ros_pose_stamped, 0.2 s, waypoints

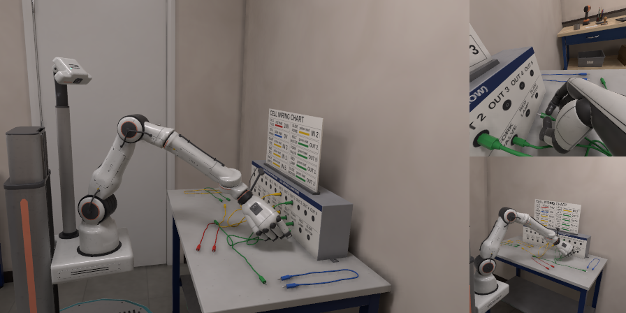R 714 -372 46, 70 2 -71, -7 -99 -9, 0, tips 24 52 155, 26 77 157, 9 65 88, -14 61 79, -31 59 72. Base. Camera 78 -1394 573, 37 91 -20, 93 -37 4
pose: {position: {x: 0.7141, y: -0.3717, z: 0.0456}, orientation: {x: -0.924, y: 0.050, z: -0.377, w: 0.031}}
gripper: {position: 0.0000}
thumb: {thumb_x: 0.0241, thumb_y: 0.0525, thumb_z: 0.1546}
index: {index_x: 0.0261, index_y: 0.0774, index_z: 0.1568}
middle: {middle_x: 0.0092, middle_y: 0.0647, middle_z: 0.0884}
ring: {ring_x: -0.0142, ring_y: 0.0612, ring_z: 0.0795}
little: {little_x: -0.0313, little_y: 0.0593, little_z: 0.0721}
base: {forward: 0.0000, left: 0.0000, turn_left: 0.000}

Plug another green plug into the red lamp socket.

pose: {position: {x: 0.7172, y: -0.3717, z: 0.0435}, orientation: {x: -0.924, y: 0.051, z: -0.378, w: 0.029}}
thumb: {thumb_x: 0.0271, thumb_y: 0.0695, thumb_z: 0.1466}
index: {index_x: 0.0301, index_y: 0.0604, index_z: 0.1458}
middle: {middle_x: 0.0092, middle_y: 0.0647, middle_z: 0.0885}
ring: {ring_x: -0.0143, ring_y: 0.0614, ring_z: 0.0793}
little: {little_x: -0.0307, little_y: 0.0593, little_z: 0.0722}
base: {forward: -0.0001, left: 0.0001, turn_left: 0.000}
